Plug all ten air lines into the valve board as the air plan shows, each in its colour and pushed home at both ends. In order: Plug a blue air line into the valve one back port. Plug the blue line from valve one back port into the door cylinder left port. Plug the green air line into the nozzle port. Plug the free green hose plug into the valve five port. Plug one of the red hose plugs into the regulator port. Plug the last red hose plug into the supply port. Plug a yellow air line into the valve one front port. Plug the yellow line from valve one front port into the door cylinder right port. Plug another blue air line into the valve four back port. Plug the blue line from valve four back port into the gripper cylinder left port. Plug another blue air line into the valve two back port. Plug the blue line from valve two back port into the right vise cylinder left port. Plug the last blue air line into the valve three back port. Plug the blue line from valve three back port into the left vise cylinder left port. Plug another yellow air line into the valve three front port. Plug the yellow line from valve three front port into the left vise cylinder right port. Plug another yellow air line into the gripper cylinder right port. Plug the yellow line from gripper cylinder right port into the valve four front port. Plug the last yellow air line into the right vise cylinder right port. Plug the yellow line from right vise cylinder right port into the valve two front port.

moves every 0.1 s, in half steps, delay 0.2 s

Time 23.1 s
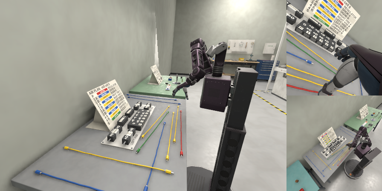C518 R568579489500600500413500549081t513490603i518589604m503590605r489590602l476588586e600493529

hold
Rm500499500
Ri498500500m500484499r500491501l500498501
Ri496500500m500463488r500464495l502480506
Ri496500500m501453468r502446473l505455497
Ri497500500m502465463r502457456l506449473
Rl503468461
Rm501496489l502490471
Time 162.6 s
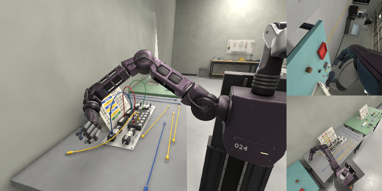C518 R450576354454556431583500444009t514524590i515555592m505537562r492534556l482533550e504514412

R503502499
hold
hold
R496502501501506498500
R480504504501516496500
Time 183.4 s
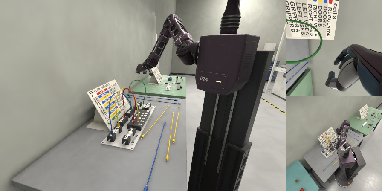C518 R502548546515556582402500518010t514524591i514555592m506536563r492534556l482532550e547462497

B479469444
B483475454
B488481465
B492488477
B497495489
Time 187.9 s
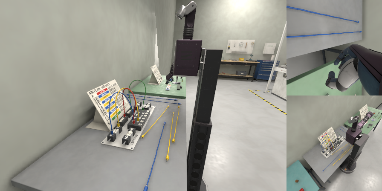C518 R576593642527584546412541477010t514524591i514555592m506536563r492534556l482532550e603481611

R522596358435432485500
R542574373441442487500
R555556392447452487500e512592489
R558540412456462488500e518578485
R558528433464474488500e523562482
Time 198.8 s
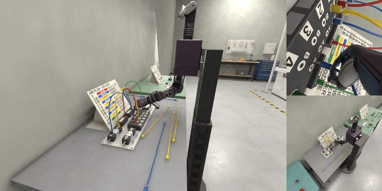C518 R490612515441556559429499430000t514531591i516545592m506538553r491537547l482535542e577580554

R501516498
hold
hold
hold
hold
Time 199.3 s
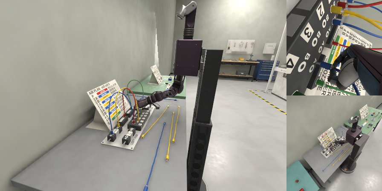C518 R490612514441555559429499430000t514531591i516545592m506538553r491537547l482535542e577580554

hold
R501510498
R500506500
R500500500501500496500
R497496501
R496494499
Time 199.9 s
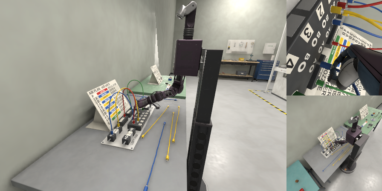C518 R490612514441556559429499430000t514531591i516545592m506538553r491537547l482535542e577580554

R496494501501500498500t504522484i505479483
Rt503518488i504482487m500500499r500500499
R498498499t502514492i503486491l500500499
Rt502512493i503488492
hold
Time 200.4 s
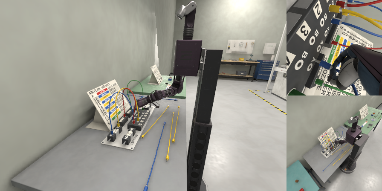C518 R489611515442557559429501430000t514531591i516545592m506538552r491537547l482535542e576580554

Rm500500501l500500501
hold
hold
R496504505
R493506508
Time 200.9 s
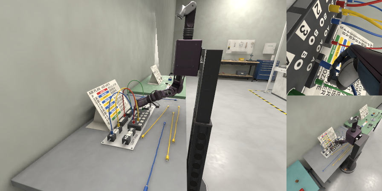C518 R489611515442557559429501430000t514530591i516545592m506538552r491537546l481535542e576580554

R493504508
Re494498506
hold
hold
hold
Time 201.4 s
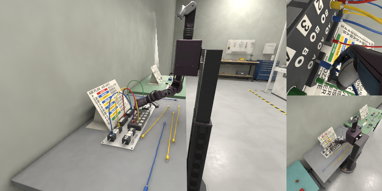C518 R488612516442557559429501430000t514530591i516545592m506538553r491537546l481535543e575580555

R501506498
R501512496
R501512496
R501510496t502515491i503486490r500500501
R504510495t503518489i504483488
R504510493500500500500t503520488i504482486
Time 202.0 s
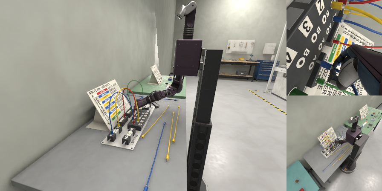C518 R488612516442556559429501430000t514530591i516545592m506538553r491537546l481535543e575580555

R508510490t504522486i505480484
R509512490499500502500t504523484i505478482
R506514494t505524482i506478480
R503516497
hold
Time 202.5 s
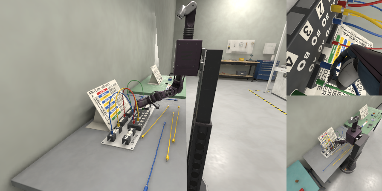C518 R490612515441556559429500430000t514531590i516545592m506538553r491537547l481535543e576580554

hold
hold
R503516499
hold
hold
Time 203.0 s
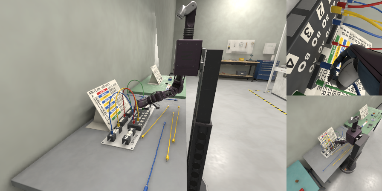C518 R490612514441555559429499430000t514531590i516545592m506538553r491537547l481535543e577580554

hold
R500514500
R500510500
R500504500501500496500
R501498498
R499496497
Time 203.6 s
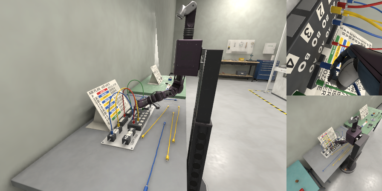C518 R490612514441555559429499430000t514531590i516545592m506538553r491537547l481535543e577580554

R499496497501500498500
R498496499t504520486i505481485
Rt503516490i504484489m500500499r500500499l500500499
Rt502512493i503488492
hold
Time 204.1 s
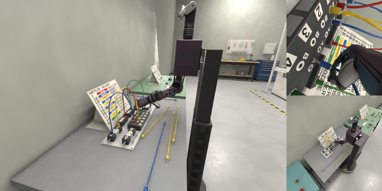C518 R490611514442556559429501429000t514531591i516545592m506538553r491537547l481535543e576580554

Rl501500500
hold
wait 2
R494502504
R489502509
hold
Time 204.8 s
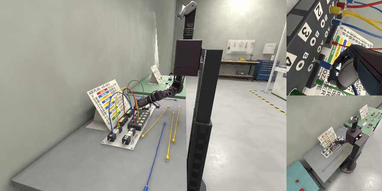C518 R490611514442556559429501429000t514530591i516545592m506538552r491537546l482535542e576580554

hold
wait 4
R501502498
hold
hold
hold
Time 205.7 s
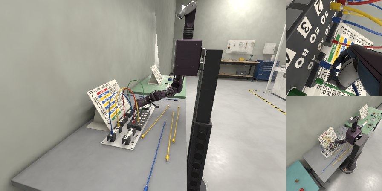C518 R489612516442556559429501429000t514530591i516545592m506538552r491537546l482535542e576580555

R498508499
R498512499
R500512500
Rt502515492i503486491m500500501r500500501l500500501
R503510497t503518490i504484489
R504510495t503520488i504482487
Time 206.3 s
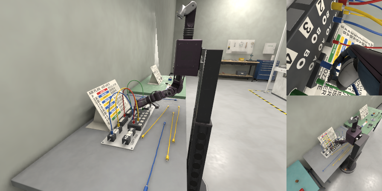C518 R489612516442556559429500429000t514530590i516545592m506538552r491537546l482535542e576580555

R506510494t504522486i505480485
R508512494500500500500t504523484i505478482
R506514496t505524483i506478481
R503518497
hold
